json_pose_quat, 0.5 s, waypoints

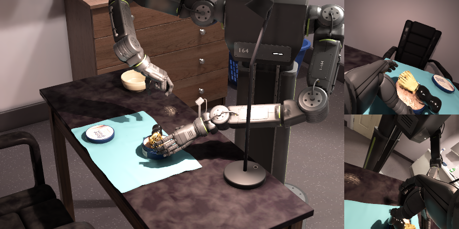R 282 -329 177, -4 -1 -100, -28 96 0, 45, tips 13 10 104, 20 68 105, 5 68 105, -8 34 55, -18 32 50. L 403 -272 73, -27 -81 -52, -95 32 0, 81, tips 12 25 94, 18 -104 94, 4 -104 96, -11 -105 93, -25 -101 75. Camera 1942 194 1104, -83 -24 -51, -27 96 -1
{"right": {"position": [0.282, -0.329, 0.177], "rotation": [0.019, 0.140, -0.990, 0.002], "gripper": 0.045, "thumb": [0.013, 0.010, 0.104], "index": [0.020, 0.068, 0.105], "middle": [0.005, 0.068, 0.105], "ring": [-0.008, 0.034, 0.055], "little": [-0.018, 0.032, 0.050]}, "left": {"position": [0.403, -0.272, 0.073], "rotation": [0.398, 0.509, -0.707, 0.288], "gripper": 0.081, "thumb": [0.012, 0.025, 0.094], "index": [0.018, -0.104, 0.094], "middle": [0.004, -0.104, 0.096], "ring": [-0.011, -0.105, 0.093], "little": [-0.025, -0.101, 0.075]}}

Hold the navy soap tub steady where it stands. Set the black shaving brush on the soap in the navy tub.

{"right": {"gripper": 0.046, "middle": [0.005, 0.067, 0.105]}, "left": {"position": [0.390, -0.214, 0.150], "rotation": [0.399, 0.507, -0.707, 0.289], "thumb": [0.012, 0.026, 0.094]}}
